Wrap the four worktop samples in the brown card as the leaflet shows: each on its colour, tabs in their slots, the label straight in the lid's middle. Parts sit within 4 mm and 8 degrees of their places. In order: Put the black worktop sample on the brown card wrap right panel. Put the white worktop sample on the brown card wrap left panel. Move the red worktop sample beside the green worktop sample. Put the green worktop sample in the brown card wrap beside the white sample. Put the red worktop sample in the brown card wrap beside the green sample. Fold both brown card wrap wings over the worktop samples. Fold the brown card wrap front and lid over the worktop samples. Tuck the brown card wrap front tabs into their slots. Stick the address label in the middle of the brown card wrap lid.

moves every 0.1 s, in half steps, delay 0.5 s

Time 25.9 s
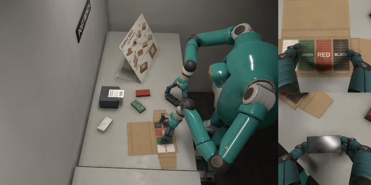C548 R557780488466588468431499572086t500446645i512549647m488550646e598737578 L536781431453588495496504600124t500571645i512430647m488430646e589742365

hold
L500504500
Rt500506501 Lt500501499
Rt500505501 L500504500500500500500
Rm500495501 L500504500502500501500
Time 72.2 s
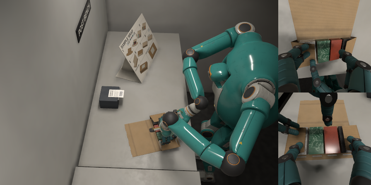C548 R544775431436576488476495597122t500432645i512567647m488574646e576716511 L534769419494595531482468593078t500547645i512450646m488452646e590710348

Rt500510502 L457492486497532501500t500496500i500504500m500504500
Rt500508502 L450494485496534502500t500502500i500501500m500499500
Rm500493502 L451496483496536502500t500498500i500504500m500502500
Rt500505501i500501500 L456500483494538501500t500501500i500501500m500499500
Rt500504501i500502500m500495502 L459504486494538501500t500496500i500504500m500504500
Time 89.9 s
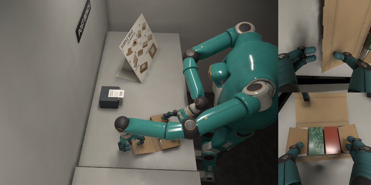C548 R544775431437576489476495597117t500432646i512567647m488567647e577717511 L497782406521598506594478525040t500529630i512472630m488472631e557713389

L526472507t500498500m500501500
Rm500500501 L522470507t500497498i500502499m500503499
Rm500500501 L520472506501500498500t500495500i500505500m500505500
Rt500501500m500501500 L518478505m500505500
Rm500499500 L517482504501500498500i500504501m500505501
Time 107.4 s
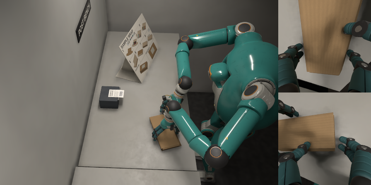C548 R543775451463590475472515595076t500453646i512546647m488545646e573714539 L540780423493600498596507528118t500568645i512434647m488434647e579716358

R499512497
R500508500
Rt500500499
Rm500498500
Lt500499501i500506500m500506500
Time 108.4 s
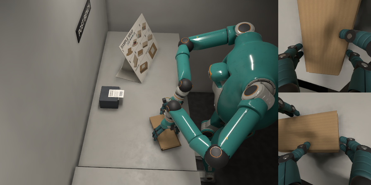C548 R543777449463590475473515595077t500452645i512546647m488547646e573716537 L541780423493600498596507528116t500566645i512434647m488434647e579716358

Lt500485502i500505501m500505501
Rt500502501 Li500508501m500508501
Lt500488501i500510501m500510501
Rm500497500 Lt500487502i500511501m500511501
Lt500486502i500511501m500511501
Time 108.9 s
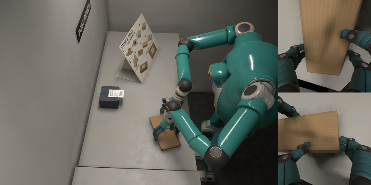C548 R543777449463590475472515595077t500452645i512546646m488547646e573716537 L540780423493600498596507528110t500569645i512442647m488442647e579716358

Lt500484502i500512501m500512501
Lt500483502
Rt500502500 Lt500482502i500513501m500512501
hold
Lt500481502i500514501m500514501
Rm500497499
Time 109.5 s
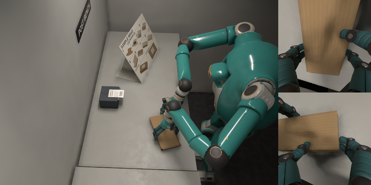C548 R543777449463590475472516595077t500452646i512546646m488547647e573716537 L540780423493600498596507528105t500565646i512442647m488442647e579716358

hold
hold
Rm500497500
hold
R500504500 L500500500
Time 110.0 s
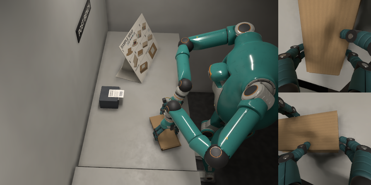C548 R543777449463590475472516595076t500453645i512546647m488546647e573716537 L540780423493600498596507528104t500564646i512443647m488442647e579716358

R502502501m500496500
R503500499 L502500501
hold
R503500499 L504500500
R503500502 L504500500
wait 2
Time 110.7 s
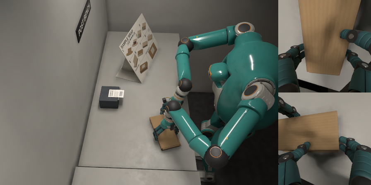C548 R543777449463590474472516595076t500453645i512546647m488546646e573716537 L540780423493600498596507528103t500563646i512443647m488443647e579716358

Rm500497501
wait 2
Rm500498500
hold
L503498499
hold
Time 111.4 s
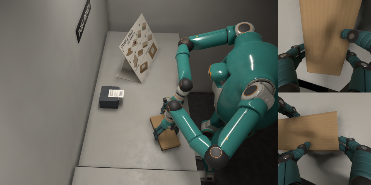C548 R543777449463590475472515595075t500453646i512546647m488545647e573715537 L541780423492600498596508528099t500560646i512444647m488443647e580716358

Rm500499500
hold
hold
Lt500491501i500509501m500509501
L502500501t500498500i500502500m500502500
Rm500499499 Lt500501500i500499500m500499500
Lt500502500i500498500m500498500
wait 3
Rt500501500m500499500
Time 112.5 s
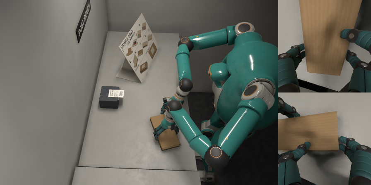C548 R544777449463590475472515595075t500453646i512546647m488545647e573715537 L541780423492600498596508528100t500560646i512443647m488443647e580716358

R501502498m500500501
R500504500
R500506500
R500508500m500499500
R500510500
hold
Rt500500501
hold
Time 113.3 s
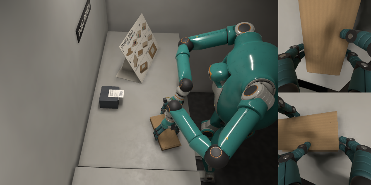C548 R544777449463590475472515595075t500454645i512546647m488546647e573715537 L541780423493600498596508528105t500563646i512440647m488440647e580716358

hold
R500510500 Lt500505500i500494501m500495501
Rt500499500 Li500493500m500493500
hold
Lm500498499
Rm500499500
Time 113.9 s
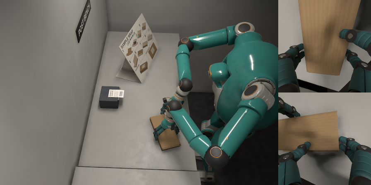C548 R544777449463589474472516595076t500453646i512546647m488546647e574716538 L541780423493600498596508528105t500562646i512440647m488440647e580716358

hold
R500508500 Lt500500499
R501500503
R498494506
R496486509
R495484511
R497490508m500501500
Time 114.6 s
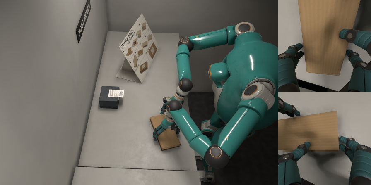C548 R543777449463589474472516595076t500453645i512546647m488546647e574716538 L541780423493600498596508528116t500568646i512434647m488434646e580716358

hold
hold
R501504498 L509500468512500503500t500501500i500499500m500498500
R503506495 L518498438526502507500t500503500i500497500m500497500
R504506491 L521496430531502508500
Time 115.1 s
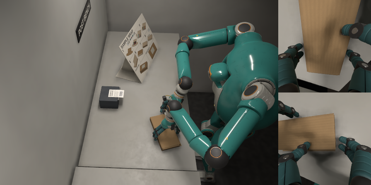C548 R543775451463590475472515595076t500452646i512546647m488546647e573714539 L541780423492600498596508528116t500567645i512434647m488434646e580716358

R503506492 L518498438531502508500
R500504496 L515498448528502508500
L511498453525502509500
L508500458523502508500
R500502500 L505500463523502505500
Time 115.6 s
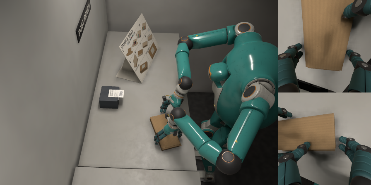C548 R543775451463590475472515595077t500452646i512546647m488546647e573714539 L543780415489599510596507528120t500569645i512432647m488432646e588711350

L487500468520500506500
L469502471517500506500
R500500500 L460502481511500505500
L461500494
L472500506
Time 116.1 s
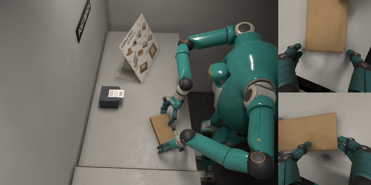C548 R543776450463590475472515595077t500452646i512546647m488546647e573715538 L547779402483593534596507528122t500570645i512431647m488431646e607693339

L485500512
L492502512
L496502509500500500500t500499501
L498502506t500498501
L498500503
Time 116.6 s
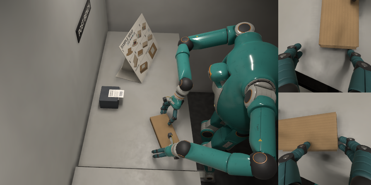C548 R543776450463590475472515595077t500452646i512546647m488546647e573715538 L539779398480588543596508528122t500570645i512431647m488431646e608693338

R498498503 L500496496
R498496506 L502490489t500497501
R499490509 L505472489
R498486511 L504460493t500499500
R498488506 L502470497t500501500
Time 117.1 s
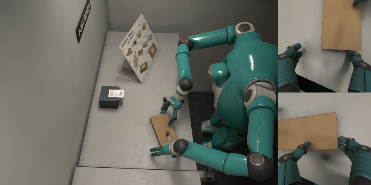C548 R543776450463590475472515595077t500452646i512546647m488546647e573715538 L537779400481588543596508528124t500572645i512431647m488431646e607696339

L501490498
hold
hold
hold
hold
